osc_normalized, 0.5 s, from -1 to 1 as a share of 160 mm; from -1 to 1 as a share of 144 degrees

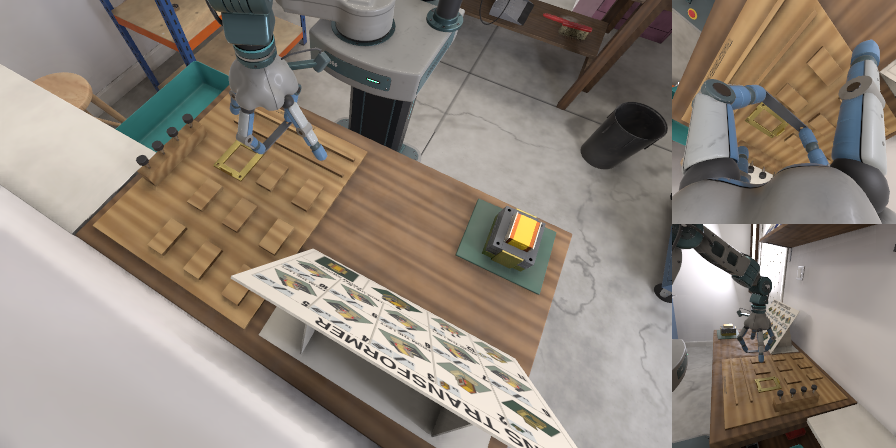R 452 18 135, 0 0 -100, 100 -4 0, 72, tips 0 -45 157, 108 0 151, 0 46 158, -99 0 155. Base. Camera 758 335 617, -37 -21 -91, -51 86 1

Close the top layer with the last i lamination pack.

[-0.124, 0.828, 0.026, -0.001, 0.001, 0.003, 0.29, 0.000, 0.000, 0.000, 0.000, 0.000, 0.000, 0.000, 0.000, 0.000, 0.000, 0.000, 0.000, 0.000, 0.000, 0.000]
